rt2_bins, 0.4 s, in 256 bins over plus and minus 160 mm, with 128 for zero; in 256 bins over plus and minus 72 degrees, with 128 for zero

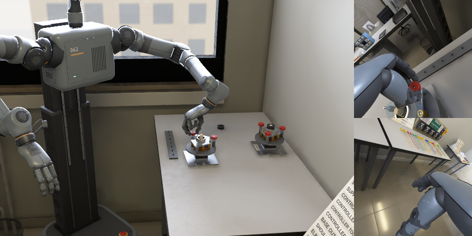R 443 -406 157, 0 0 -100, 100 0 0, 96, tips 17 -13 122, 29 106 123, 6 107 125, -18 107 121. L 458 304 115, 0 -1 -100, 58 82 0, 19, tips 17 -28 123, 25 -64 125, 6 -64 125, -13 -42 57. Base. Camera 1540 -895 883, -64 65 -40, 71 71 1

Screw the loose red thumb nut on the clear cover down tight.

0 128 128 128 128 128 128 0 128 128 128 128 128 128 128 128 128 128 128 128 128 129 128 128 128 75 243 127 132 129 128 125 129 128 126 129 128 127 128 128 128 128
